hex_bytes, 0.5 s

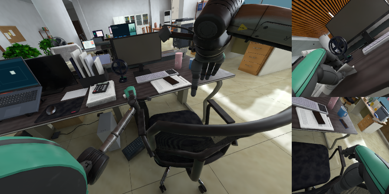R 158 197 312, 0 100 0, 51 0 86, 96, tips 15 -12 123, 21 106 124, 4 106 125, -13 107 122, -28 104 102. L -161 435 659, -22 63 74, 18 77 -61, 0, tips 15 -41 124, 21 -56 125, 4 -55 124, -12 -52 122, -28 -53 109. Camera 1221, -7 60 80, 99 12 0

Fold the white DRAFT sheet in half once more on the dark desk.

8008008008008008000008008008008008008008008008008008008008008008007FA80A7F87D87FB807FFD7FE81180C8027F48038008008007FF8188047FF80C800
